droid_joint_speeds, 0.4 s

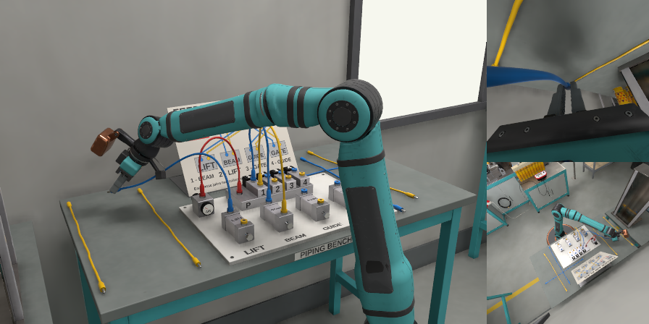R joints -45 8 99 22 38 -34, 593 598 86, 26 58 -77, -91 41 0, 12. Camera -724 596 623, 90 -27 -35, -29 -96 -3

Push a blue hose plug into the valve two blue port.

[0.23, -0.20, 0.02, 0.12, 0.39, 0.55, 1.00]
